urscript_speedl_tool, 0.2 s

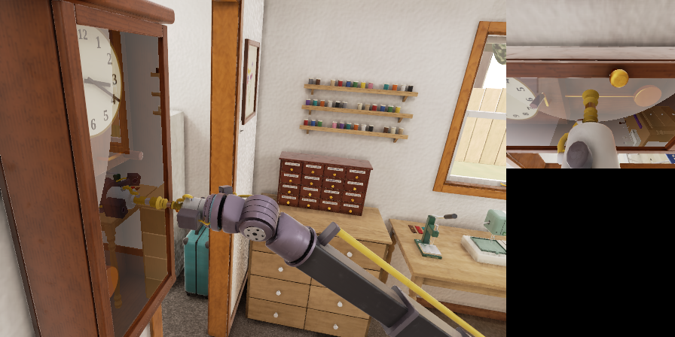R -163 270 532, -98 0 20, 4 97 24, 0. Camera 1818, 2 34 94, 100 -6 0

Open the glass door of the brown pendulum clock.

speedl(in_tool([0.002, 0.001, -0.047, -0.06, 0.22, 0.00]), a=5)
rq_move(255)
